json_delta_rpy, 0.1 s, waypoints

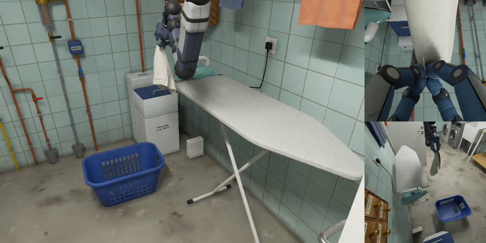R 131 430 1175, 20 68 -70, -54 68 50, 5, tips 0 -10 147, 11 0 147, 0 11 147, -9 1 147. Base. Camera -662 -754 1466, 54 70 -47, 79 -62 -2

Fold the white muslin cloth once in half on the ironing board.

{"arm": {"position": {"x": 81.5, "y": 15.1, "z": 51.2}, "rotation": {"roll": 3.1, "pitch": -1.6, "yaw": -4.0}, "grip": 0.00, "thumb": {"thumb_x": 0.0, "thumb_y": 15.1, "thumb_z": -8.9}, "index": {"index_x": -20.6, "index_y": 0.3, "index_z": -12.5}, "middle": {"middle_x": 0.2, "middle_y": -20.0, "middle_z": -11.6}, "ring": {"ring_x": 19.4, "ring_y": -0.8, "ring_z": -12.1}}, "base": {"forward": 0.2, "left": -0.7, "turn_left": 0.0}}
